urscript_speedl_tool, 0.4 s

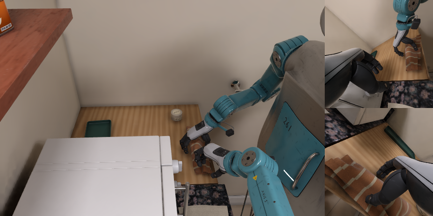R 138 773 749, 5 100 0, -100 5 -5, 64, tips 15 7 124, 21 86 125, 4 86 125. L 142 636 537, -16 97 20, 59 26 -77, 35, tips 15 -21 124, 21 -72 125, 4 -71 125. Base. Camera 1704, 0 60 80, 100 0 0

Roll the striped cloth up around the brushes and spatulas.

speedl(in_tool([0.000, 0.000, 0.006, 0.00, 0.00, 0.00]), a=5) # right
rq_move(84) # right
set_thumb([0.000, 0.000, 0.000]) # right
set_index([0.000, 0.000, 0.000]) # right
set_middle([0.000, 0.000, 0.000]) # right
speedl(in_tool([0.000, 0.000, 0.000, 0.00, 0.00, 0.00]), a=5) # left
rq_move(161) # left
set_thumb([0.000, 0.000, 0.000]) # left
set_index([0.000, 0.000, 0.000]) # left
set_middle([0.000, 0.000, 0.000]) # left
set_base([0.000, 0.000, 0.000])
